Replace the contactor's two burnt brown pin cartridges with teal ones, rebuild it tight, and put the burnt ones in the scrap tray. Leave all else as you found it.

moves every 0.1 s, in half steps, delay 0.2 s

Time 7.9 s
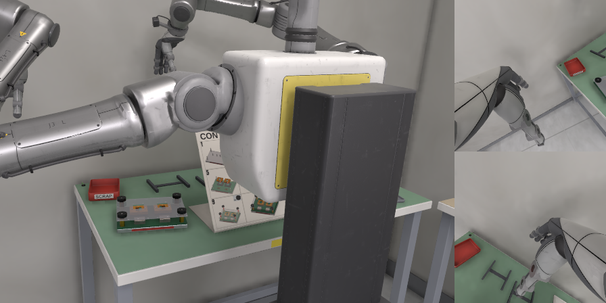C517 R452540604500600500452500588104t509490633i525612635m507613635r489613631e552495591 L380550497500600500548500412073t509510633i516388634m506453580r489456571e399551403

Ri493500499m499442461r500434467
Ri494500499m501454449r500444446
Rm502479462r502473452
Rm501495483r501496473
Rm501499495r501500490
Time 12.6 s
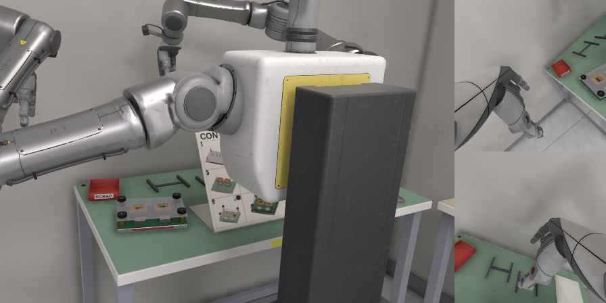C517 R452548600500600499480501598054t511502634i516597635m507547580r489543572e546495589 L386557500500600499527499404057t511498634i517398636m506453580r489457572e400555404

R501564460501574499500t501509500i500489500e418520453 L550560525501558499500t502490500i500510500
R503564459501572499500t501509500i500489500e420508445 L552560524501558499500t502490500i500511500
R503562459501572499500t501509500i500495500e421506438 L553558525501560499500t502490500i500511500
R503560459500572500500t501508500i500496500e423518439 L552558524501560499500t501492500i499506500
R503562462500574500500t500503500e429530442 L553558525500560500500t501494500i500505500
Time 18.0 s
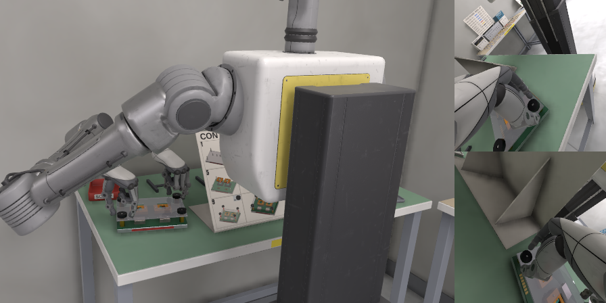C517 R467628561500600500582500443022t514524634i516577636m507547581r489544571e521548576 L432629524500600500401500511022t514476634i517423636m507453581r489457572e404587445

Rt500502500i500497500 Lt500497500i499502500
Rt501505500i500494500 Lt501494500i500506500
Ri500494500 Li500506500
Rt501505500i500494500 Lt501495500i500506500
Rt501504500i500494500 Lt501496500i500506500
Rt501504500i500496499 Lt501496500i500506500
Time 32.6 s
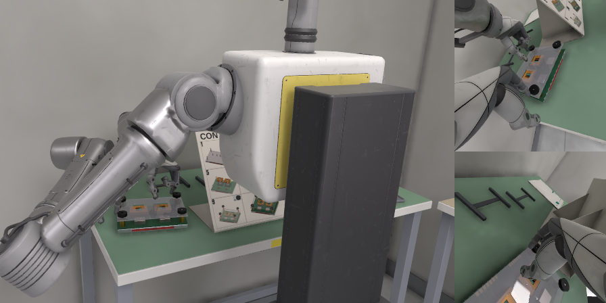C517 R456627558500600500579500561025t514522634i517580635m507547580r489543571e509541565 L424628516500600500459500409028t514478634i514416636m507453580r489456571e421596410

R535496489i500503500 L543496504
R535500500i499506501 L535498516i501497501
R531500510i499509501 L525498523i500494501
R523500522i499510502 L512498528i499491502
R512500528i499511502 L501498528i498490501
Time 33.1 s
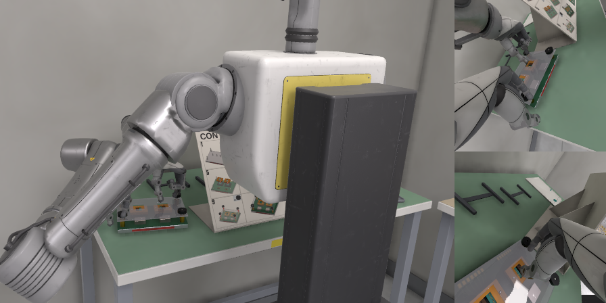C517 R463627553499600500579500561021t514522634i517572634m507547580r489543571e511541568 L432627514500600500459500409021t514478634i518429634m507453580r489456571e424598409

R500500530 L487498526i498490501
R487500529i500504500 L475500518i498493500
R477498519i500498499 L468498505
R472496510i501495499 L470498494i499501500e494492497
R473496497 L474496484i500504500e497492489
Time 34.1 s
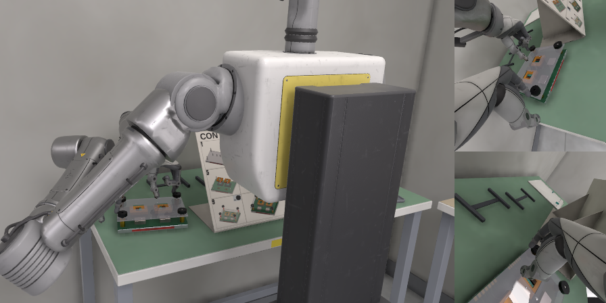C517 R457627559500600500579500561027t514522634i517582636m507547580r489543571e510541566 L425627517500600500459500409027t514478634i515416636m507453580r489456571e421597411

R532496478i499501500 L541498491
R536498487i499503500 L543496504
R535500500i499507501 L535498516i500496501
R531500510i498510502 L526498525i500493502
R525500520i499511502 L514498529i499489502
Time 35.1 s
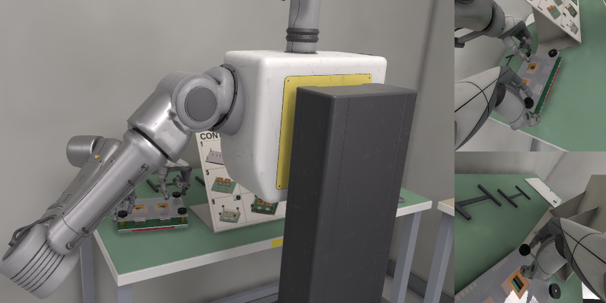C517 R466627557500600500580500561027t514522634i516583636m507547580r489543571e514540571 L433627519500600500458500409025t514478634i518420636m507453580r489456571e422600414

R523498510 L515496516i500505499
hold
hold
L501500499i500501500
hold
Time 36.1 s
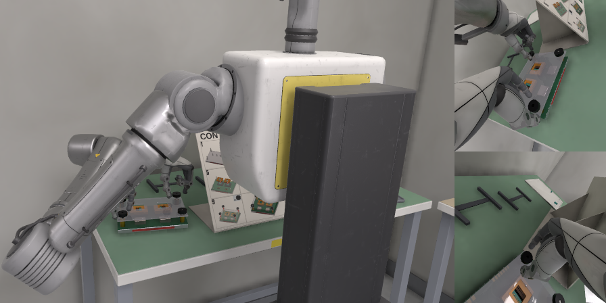C517 R467627561500600500579500561026t514522634i516580636m507547580r489543571e516539573 L432627524500600500458500409025t514478634i516420635m507453580r489456571e422602419

hold
R500498497 L503498497
R490498490 L497498486
R477498487 L488496475
R470496491 L478496477
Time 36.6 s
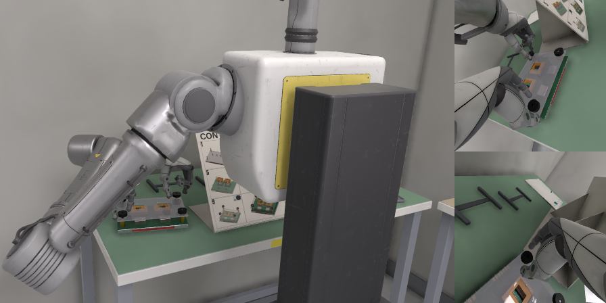C517 R467627561500600500579500561026t514522634i516580636m507547580r489543571e516539573 L432628524500600500458500409025t514478634i516420635m507453580r489456571e422602419

R470496500 L473498485
R472498501i501495499 L474500487
R474500492i501493499 L479498481i501506500
R479498481i500493499 L489498474i501508500
R489498474i500495500 L499498472i501509499
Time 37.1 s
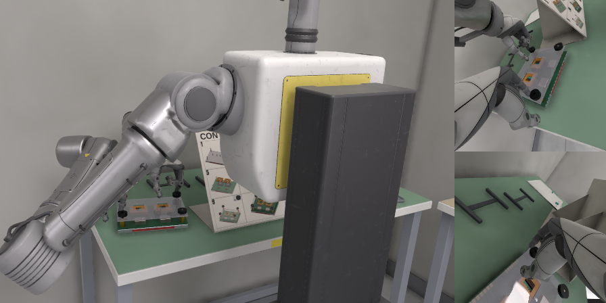C517 R459627561500600500580500561027t514522634i517583635m507547580r489543571e511540568 L426628520500600500458500409028t514478634i515415636m507453580r489456571e421598414

R503498473i499499500 L513498474i501506499
R515498475 L523496481
R525498479i499502500 L529498489i500499500
R531498485 L532498497e514514502
R534500493i500505501e518508519 L533500506i500496501
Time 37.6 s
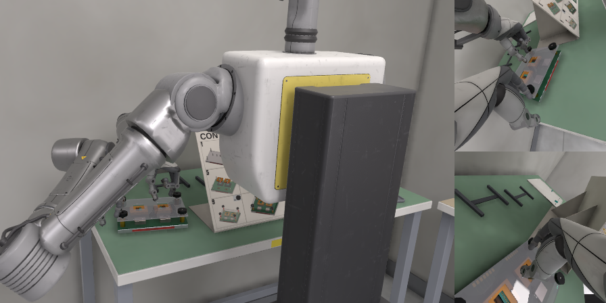C517 R458627554500600500579500561024t514522634i516576635m507547580r489543571e509541564 L427627513500600500458500409023t514478634i517425635m507453580r489456571e422596408

R533500506i500507501 L530498514i500494501
R528500517i500508501 L522498523i499492501
R519500526 L511498526i499493501
R507498525 L499500524
R495498526 L488498522
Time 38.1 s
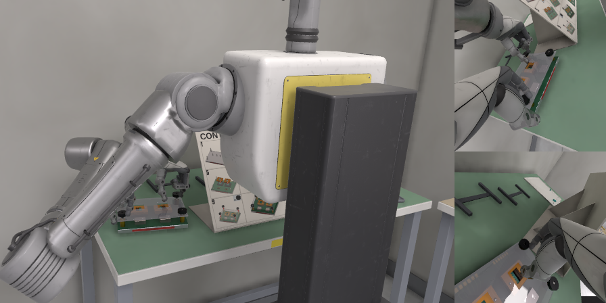C517 R465627554499600500580500561026t514522634i516582635m507547580r489543571e513541569 L434627516500600500458500409025t514478634i517421635m507453580r489456571e424600410

R484496520i500499500 L481498512i500501500
R478496515i500497500 L475498507i500503499
R473498505i500495500 L473498497
R472498498i500493500 L473498488i500505499
R476498488i500493500 L478498480i500506500
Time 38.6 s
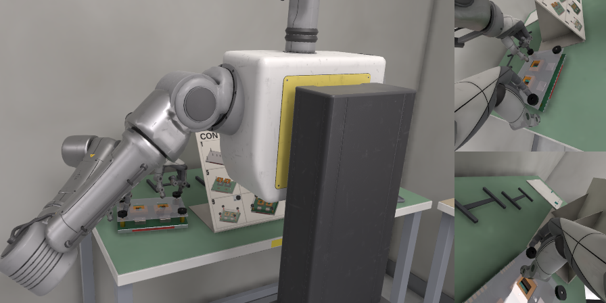C517 R462627560500600500580500561028t514522634i516586636m507547580r489543571e513541570 L430627521500600500458500409027t514478634i516416636m507453580r489456571e421599415

R484496479i500493499 L485498478i501507500
R496496472 L485498489
R506498473 L488500508i500502500
R519500477i500502500 L504500528i500499500
R526500481 L527500541i500498500e502524545
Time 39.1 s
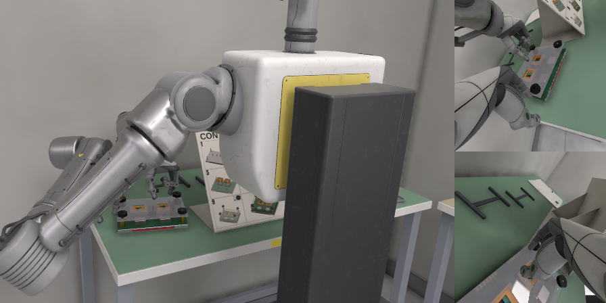C517 R457627556500600500579500561024t514522634i517577635m507547580r489543571e509541565 L423627518500600500458500409024t514478634i517423635m507453580r489456571e420596411

R532498489 L549498529i500498500
R535498497i499506501 L557496512
R533498509i498509501 L541496500
R526498519i499510502
R514500526i499507501
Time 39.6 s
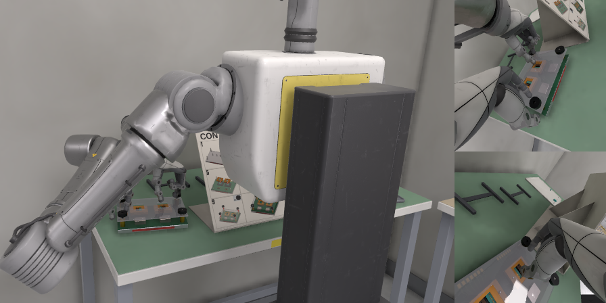C517 R462627553499600500579500561022t514522634i517573634m507547580r489543571e511541568 L430628524500600500458500409025t514478634i516421635m507453581r489456571e421601419

R505500527 L500500500
R512500519i500501500
R522500509i501497499
R516500512i501496499
R504498520
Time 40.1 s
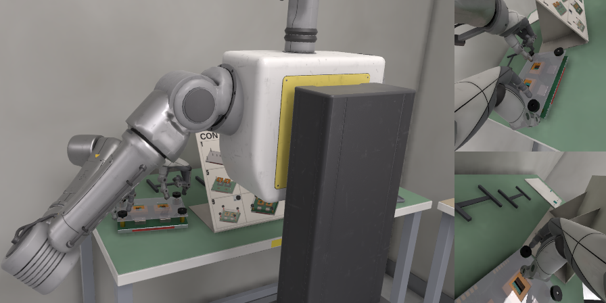C517 R466627558500600500580500561028t514522634i516584636m507547580r489543571e515540572 L432628524500600500458500409025t514478634i516421635m507453581r489456571e422601419

R498498517i500498500
hold
hold
R503498497
hold
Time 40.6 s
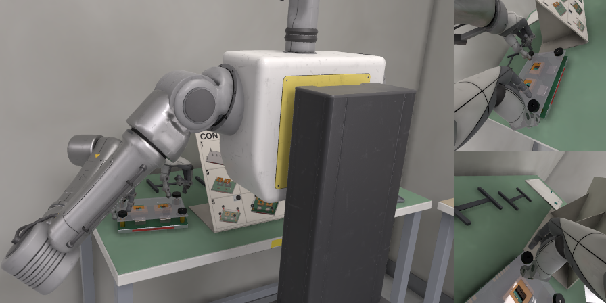C517 R467627561500600500579500561026t514522634i517580635m507547580r489543571e516540573 L432628524500600500458500409025t514478634i516421635m507453581r489456571e422601419

hold
Rt501502500i500497500 Lt501496500i500504500
Rt501504500i500496500 Lt501495500i500505500
Ri500496500 Lt501495500i500505500
Rt501504500i500496500 Lt501496500i500505500
Ri499496500 Lt501496500i500505500
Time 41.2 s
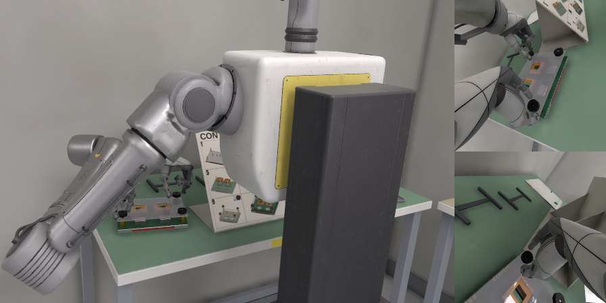C517 R467627561500600500579500561022t514524634i517577635m507547580r489543571e516540573 L432628524500600500458500409019t514475634i517424636m507453580r489456571e422601419

Rt500503500i499496500 Lt501496500i500505500
Rt501503500i500495500 Lt501496500i500505500
Rt500503500i500495500 Lt500499499i500502499
Rt500503500i500495500 Lt500495498i500506498m500500498r500500499
Rt501503500i500499500 Lt501490497i501510497m500500496r500500497
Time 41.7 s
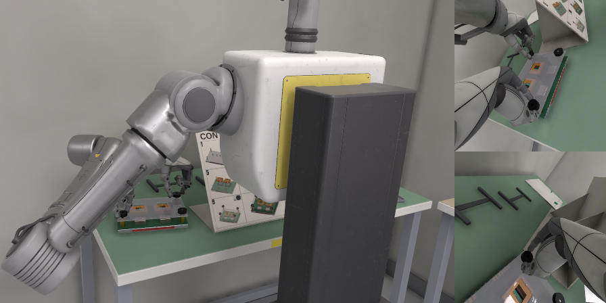C517 R467627561500600500579500561014t515529634i516572636m507547580r489543571e516540573 L432628524500600500458500409013t515471635i516429636m507453580r489456571e422601419

Rt500501500i500497499 Lt501489498
Rt500505499i501493498m500500498r500500499 Lt500490498m500500497r500500497
Rt501509498i502488497m500500496r500500497 Lt500491498m500500497r500500497
Rt500509497i501489497 Lt500491498m500500497r500500497
R501498499500474500500t500509498m500500497r500500497 L503498500500474500500t500491498m500500497r500500497
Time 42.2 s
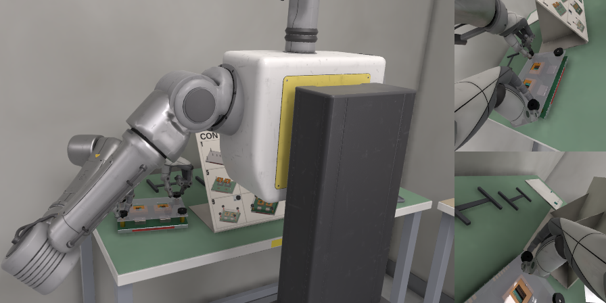C517 R467627561500600500579500561012t515530634i516570635m507547579r489543570e516540573 L432628524500600500458500409012t515470634i516431635m507453576r489456568e422601419

R501498499500428500500t500509498m500500497r500500497 L503498500500428500500t500491498m500500497r500499497e576562500
R504496498500392500500t500509498m500500497r500500497 L504498498500392500500t500490498m500500497r500499497
R504496498500378500500t500508498m500500497r500501497 L507496498501378501500t500490498m500500497r500499497e640596543
R504494498500404500500t500509498m500500497r500501497 L506494500500402503500t500490498m500500497r500499498
R503494500500450500500t500509498m500500497r500501497 L504494501500448503500t500490498m500499497r500499498
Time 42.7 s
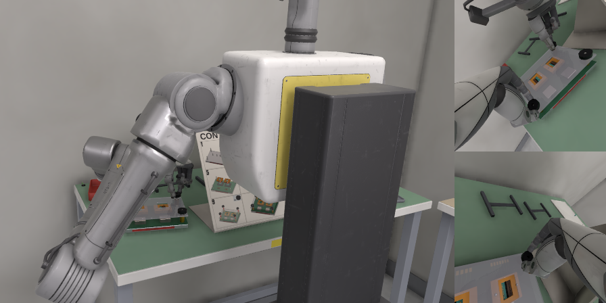C517 R467627561500600500537500593011t515531634i516569635m507548574r489544565e518533575 L432628524501600500511500401011t515470634i516431635m507453571r489455563e435611419

R501492499t500509498m500500497r500501497 L503492500t500491498i502510498r500499499
R500490497t500509498m500500497 L501492499t500491498r500499499
R501488499t500509498m500501497r500501498 L501488499t500491498
R503486500t500509498r500501499 L503484500t500491497i501509497
R504482498t500509498r500501499 L503480500t500491497
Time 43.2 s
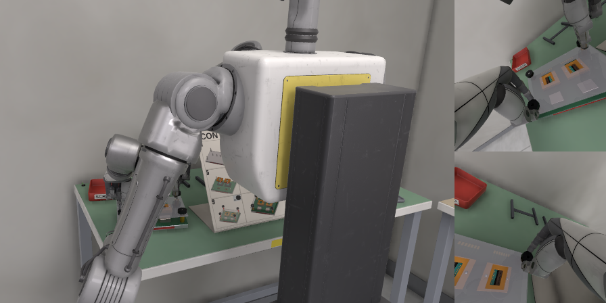C517 R467626561500600500505500600011t515531634i516569635m507548569r489545561e520526578 L432627524500600500543500410011t515469634i517431636m507452568r489454560e449620426

R503478500t500510498 L503478500t500491497
R503480500t500510498 L503482500t500490498
Rt500510498 Lt500490498
Rt500509497 L503496497t500490498
Rt500509497 Lt500490498
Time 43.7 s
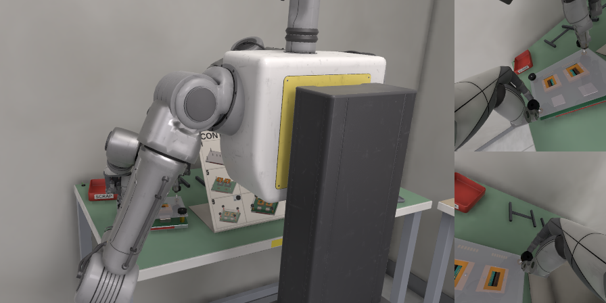C517 R467622561500600500505500600012t515531634i516569635m507549568r489546560e521523579 L432623524500600500543501410011t515469634i517432635m507452568r489454560e447620428

Rt500509497 Lt500490498
Rt500510498 Lt500490498
Rt500510498 L503498500500502500500t500490498
R499496504500504500500t500509498 L504496496500512500500t500490498
R497494509500510500500t500510498 L505492491500522500500t500490498e510504498
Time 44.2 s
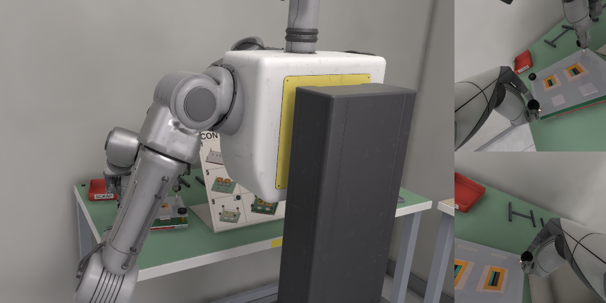C517 R467622561500600500505500600012t515531634i516569635m507549568r489546560e521523579 L432622524500600500543500410011t515469634i517432635m507452568r489454560e447620428

R496494513500514500500t500510498 L505492486500532500500t500490498e589540545
R496496516501516501500t500510498 L507494484500536500500t500490497e652560595
R496496519501518501500t500510497 L509496484499536501500t500490497e651544616
R496496519500518500500t500510497 L509498484499538501500t500491497e606520607
R490498529500526500500t500510497 L509500476499556501500t499491498e548506578
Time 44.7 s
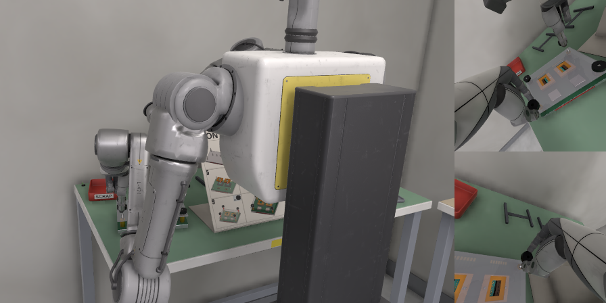C517 R465621564500600500515500599012t515531634i516569635m507549568r489546560e521523579 L433621521500600501520501402011t515469634i517431635m507452568r489454560e462626435

R482500540500540500500t500509498 L510498466499576501500t499491498e460496501
R480506545500544500500t500509498 L510496460499588501500t499491498e380480424
R483514539501540501500t500509498 L507498457499592501500t500490498e337456381
R487526532501532501500t500510498 L511506459499588499500t500490498e342438385
R492538526501526501500t500510498 L513514463498578496500t500490498e362426404
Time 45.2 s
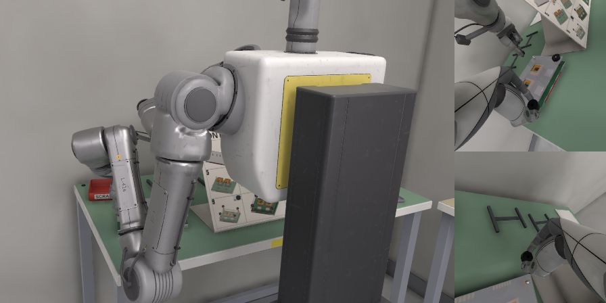C517 R461622573501600500544500590012t515531634i516569635m507549568r489546560e519528577 L435621514499600500461500408011t515469634i517432635m507452568r489454560e466627442

R498550520501518501500t500510497 L512534473498562496500t499490497e397432423
R499554513501510501500t500510497 L508552480500546497500t499490497e427440438
R500548506500504503500t500510497 L505564486501528499500t499490497e454456452
R501536501t500509498 L504562490501514499500t499491498e485480469
R503524500t500509498 L503550494t499491498
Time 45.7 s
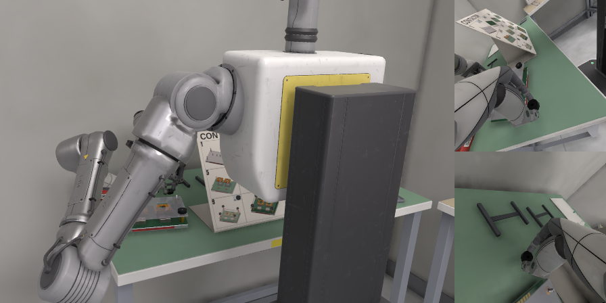C517 R459634579500600500559500580012t515531634i516569635m507549568r489546560e516539573 L437630507499600500417499444011t515469634i517431635m507452568r489454560e436612419

R504516498500500500500t500510498 L504534498t499491498
R504510498t500510498 L503518500t499490498
Rt500510497 Lt499490498i501508498
R501498499t500510497 Lt499490497
Rt500510497 Lt499490497
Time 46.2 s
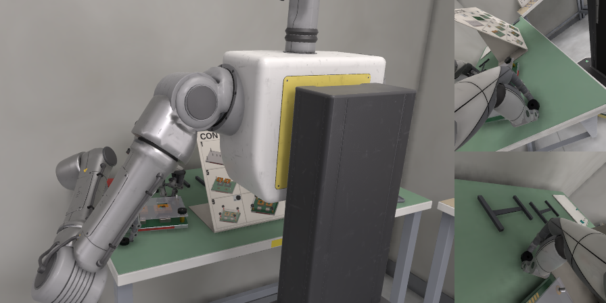C517 R459639579500600500560500580012t515531634i516569635m507549568r489546560e516544572 L437640506500600500415500447011t515469634i517431635m507452568r489454560e435610414

Rt500510498 Lt499491498
Rt500510498 Lt499491498i501509498
Rt500510498 Lt499491498
Rt500510497 L501498499t499491498
Rt500510497 Lt499491498
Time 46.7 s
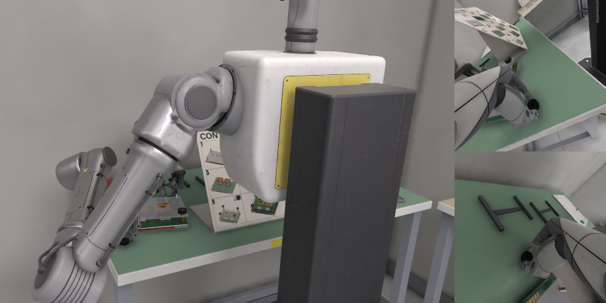C517 R459639579500600500560500580012t515531634i516569635m507549568r489546560e516544572 L437640506500600500415500447011t515469634i517431635m507452568r489454560e435610414

Rt500510497 Lt499491498
Rt500510498 Lt499491497
Rt500510498 Lt499491497
Rt500510498 Lt499491497
Rt500510497e484482488 Lt499491498
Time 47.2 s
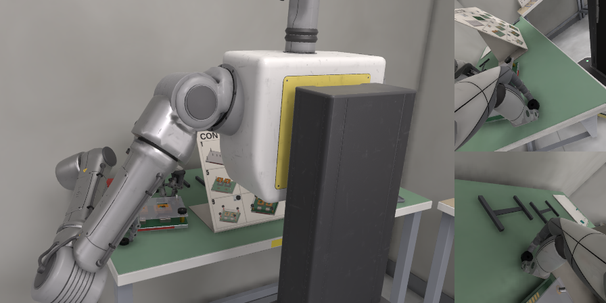C517 R459639579500600500560500580012t515531634i516569635m507549568r489546560e516544572 L437640506500600500415500447011t515469634i517431635m507452568r489454560e435610414

Rt500510497e475462480 Lt499491498
R501498499t499510497e468460473 Lt499491498
Rt499510498e469464471 Lt499491498
Rt499509498e469466469 Lt499491498
Rt499509498e481474477 Lt499491498
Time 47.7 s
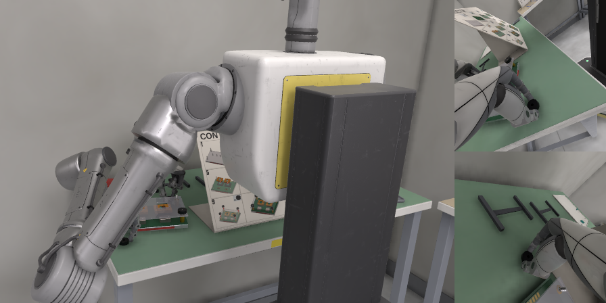C517 R459639579500600500560500580011t515531634i516569635m507549568r489546560e512538569 L437640506500600500415500447011t515469634i517431635m507452568r489454560e435609414

Rt499510497 Lt499491498
Rt499510497 Lt498491498
Rt499510497 Lt498491498
Rt499510498 Lt498491498
Rt499508498i501492498 Lt498492498i501508498
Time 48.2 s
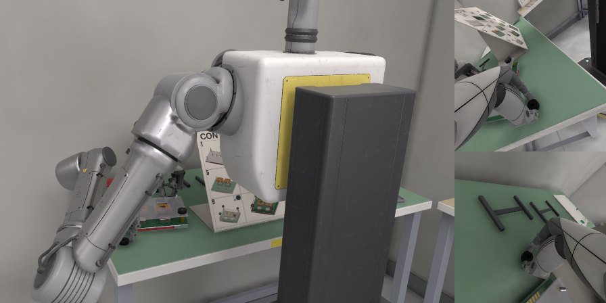C517 R459639579500600500560500580011t515531634i516569635m507549568r489546560e508532565 L437640506500600500415500447011t515469634i517431635m507452568r489454560e435610414

Rt500503499i501497499 Lt499497499i500503499
Rt500500499i500501500 Lt500501500i500499500
Rt500499500e501510501
Ri500501500 Li500499500
Rt500499500i500501500 Lt500501500i500499500
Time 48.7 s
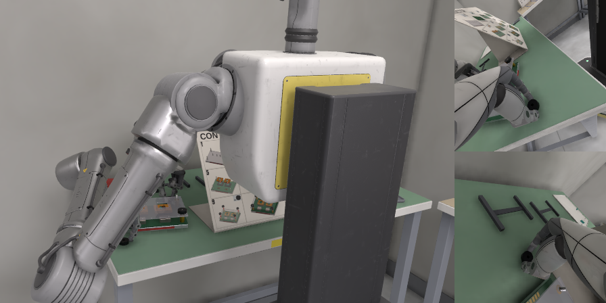C517 R459639579500600500560500580013t515530634i517570635m507549568r489546560e508532565 L437640506500600500415500447013t515470634i516430635m507452568r489454560e435610414

Rt500498500i500502500 Lt500502500i500498500
Rt499495500i500506500m500499502r500499502 Lt499506500i500494500m500501502r500501502
Rm500499506r500499506 Li500494500m500501506r500501506
Rm500500506r500499506 Lm500502508r500501506
Ri500502500m500500507r500499506 Lt500501500m499501508r500501506
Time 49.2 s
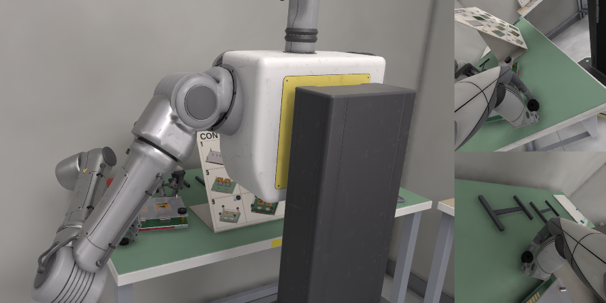C517 R459639579500600500560500580019t515526634i516574635m507548569r489546561e508533565 L437640506500600500415500447019t514474634i516426635m507452569r489454561e435610414

Rm500500506r500499505 Lm499500506r500501505
Rm500500502r500499505 Lr500501504
Rm500500502r500499503 Lr500501503
R503496500m500500502e506510505 Lm500500501
R503488500 L501490499
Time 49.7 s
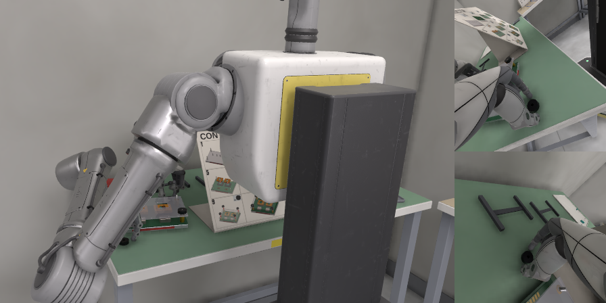C517 R459639579500600500560500580022t514524634i517578635m507548578r489544570e508533565 L437640506500600500415500447022t514476634i516422636m507453579r489456570e435610414

R506480500m500500502 L503478500
R504464496500502500500 L501462501
R503450494 L500450503500502500500
R504440484500508500500 L492440512500506500500
R506436473500514500500 L481436523500510500500
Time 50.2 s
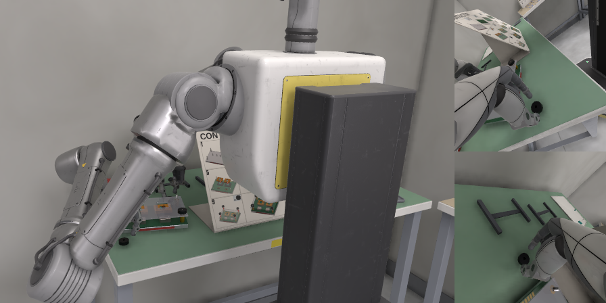C517 R459634579500600500560500580022t514524634i517578635m507547580r489543571e509530567 L437634506500600500415500447022t514476634i516422636m507454579r489457571e433609415

R507448454500522500500 L472446539500518500500e421454552
R509464443500530500500 L462464549499522499500e422452564
R509480435499534499500 L457480555499524499500e435458573
R510492433499534499500e488522486 L457490558500526500500e440456573
R516500424499538499500e496546496 L459496568501530501500e444452584
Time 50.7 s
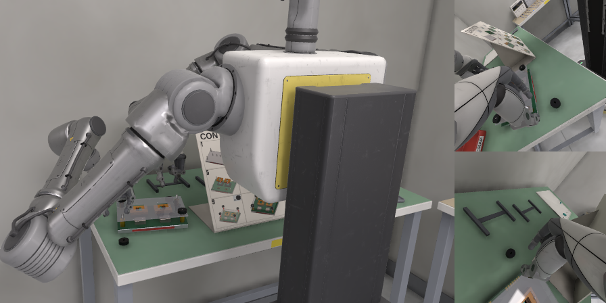C517 R460622569499600501573500568022t514524634i517578635m507547580r489543571e509521566 L430622515500600500409500459022t514476634i516422636m507454579r489457571e418600425

R522500414500546500500e503566506 L460496581501536501500e444444601
R532500410500550500500e506562505 L475496589500536500500e460454613
R539502411499552499500 L495496588500534500500e474462613
R545502419499548499500 L518498580501532501500e485466604
R548502428499544499500 L532500574503530503500e496474598
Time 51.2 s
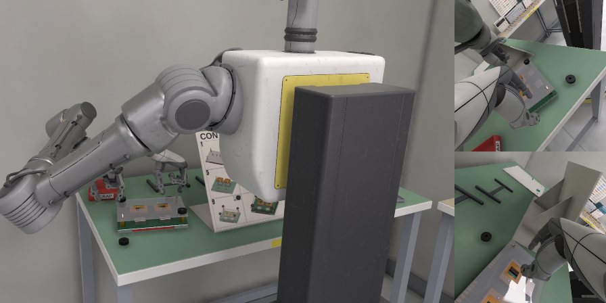C517 R465621548499600501593500536022t514524634i517578635m507547580r489543571e509531566 L420622535501600499401500487022t514476634i516422636m507454579r489457571e404588449

R542506446500534500500 L532504557501522501500e503480576
R529512466497522500500 L524510539501514501500e499480551
R515510484497510500500 L511508518501508501500e497484527
R507504493499504499500 L504502504e499494510
Le500498503
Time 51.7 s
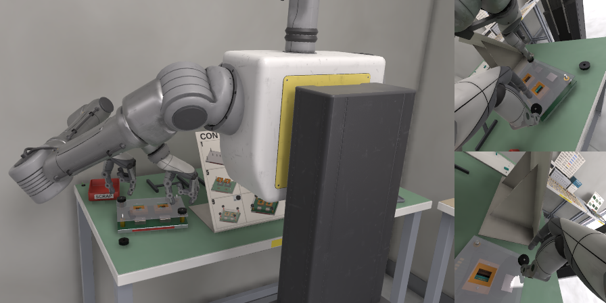C517 R474623534500600500600500507022t514524634i517578635m507547580r489543571e511536568 L426624550500600499400500508022t514476634i516422636m507454579r489457571e403581470

hold
R504500498
R503508500 L504506501
R501518499 L503516503
R501522499 L501522501
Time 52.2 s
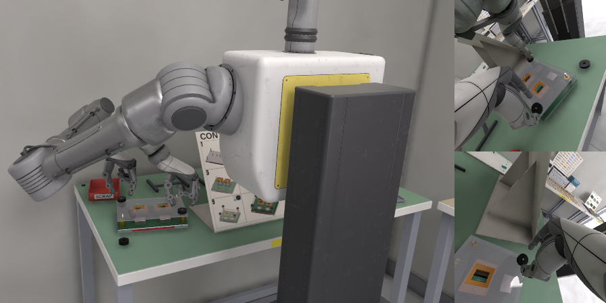C517 R474624534500600500600500506022t514524634i517578635m507547580r489543571e512537569 L426624550500600500400500509022t514476634i516422636m507454579r489457571e402580470

R501522499 L503520500
R503514500 L503514500
hold
hold
L504498498
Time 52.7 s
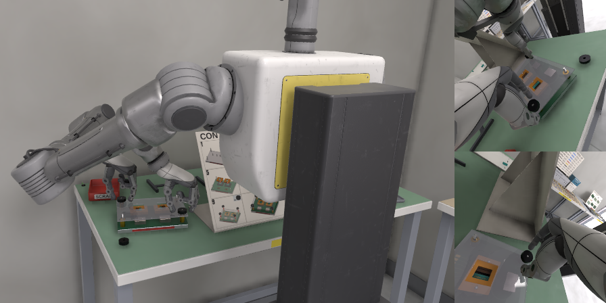C517 R474629534500600500600500506022t514524634i517578635m507547580r489543571e511541567 L426629551500600500400500508022t514476634i516422636m507454579r489457571e404582471

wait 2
Rt500502500i499498500 Lt501498500i500503500
Rt501504500i500496500 Lt501495500i500505500
Ri500496500 Li500505500
Rt500503500i500495500 Lt501496500i500505500
Rt501503500i500496500 Lt501497500i500505500
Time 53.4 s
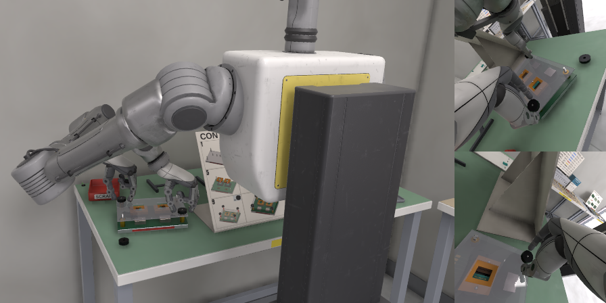C517 R474629534500600500600500506019t515527634i516575635m507547580r489543571e511541567 L426629551500600500400500508017t515473634i517425636m507454579r489457571e404582471

Ri500496500 Lt501497500i500506500
Rt500503500i500495500 Lt501496500i500506500
Ri500498500 Lt500499500i500502499
Rt499500500 Lt501493498i501508497m500499499r500500499
Rt500507499i501492498m500500498r500500499 Lt501486496i502514495m500500497r500500497
Rt501513497i502486496m500500496r500500497 Lt501483495i502517494
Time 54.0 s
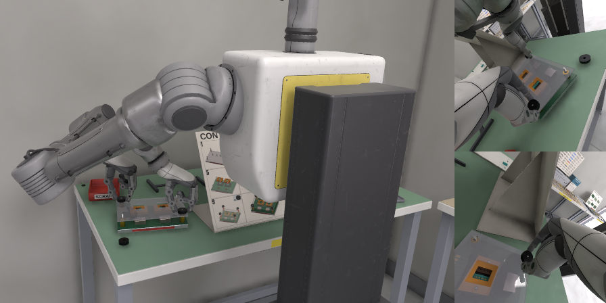C517 R474628534500600500600500506013t515530634i516571636m507547580r489543571e511541567 L426629551500600500400500508012t515470634i517431636m507453580r489457571e404582471

Rt501516495i502483494 Lt501484496m500500497r500500497
R503500500500482500500t501515496m500500497r500500497e498508496 L501496499500482500500t501484496m500500497r500500497
R503500500500440500500t501516495i503482494m500500497r500500497e495518490 L501496499500440500500t501484495m500500497r500500497
R503498500501402501500t501516495i503483495m500500497r500500497e494514489 L501498499500402500500t501484495i503516495m500500497r500500497
R501498499501384501500t501517495m500500497r500500497e493500490 L503498497501384499500t501484495m500500497r500499497
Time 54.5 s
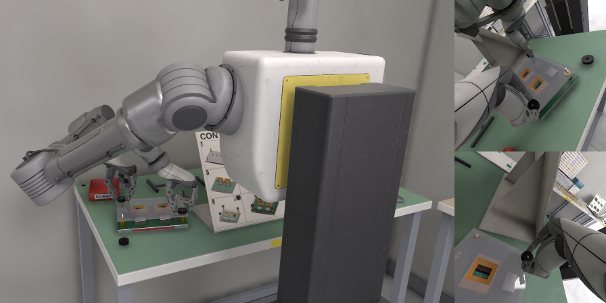C517 R474629534500600500600500510011t515531634i516569635m507548576r489544568e511541567 L426629551500600500400500504010t515469634i517432635m507453576r489457567e404583470

R501498499501382501500t501516495m500500497r500501497e496482499 L503498497503380500500t501484496m500500497r500499497e528550403
R503498500501382501500t501516496m500500497r500501497 L503498497501382501500t501484496m500500497r500499497
R503498500503398500500t501516496m500500497r500501497 L504496498503398500500t501484496m500500497r500499498e549562442
R501498499501442499500t501516496m500500497r500501498 L504496498503442500500t501485496m500499497
Rt501517495m500501497r500501498 L504498498503478500500t501484495r500498499
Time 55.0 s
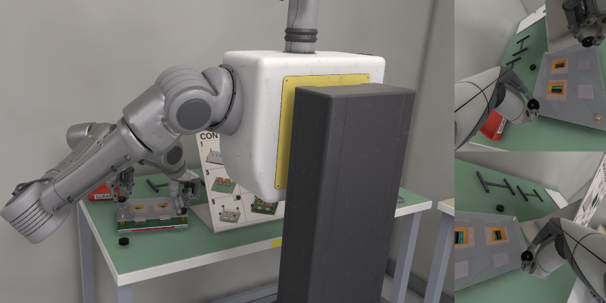C517 R474629534499600499549501587011t515532634i517569635m507548571r489544563e510539567 L425629551500600499439499421010t515468634i517432635m507453571r489455562e408593448

Rt501516495r500502499 L504498498t501485495
Rt501516495 Lt501484495m500499499
Rt500510497i501489497 Lt500491498i501510497
Rt500502500i500498500m500500501r500499500 Lt500499500i500502500m500500501r500501500
Rt500499500i500501500 Lt500501500i500499500m500501501
hold
Rt500499500i501500500 Lt500501500
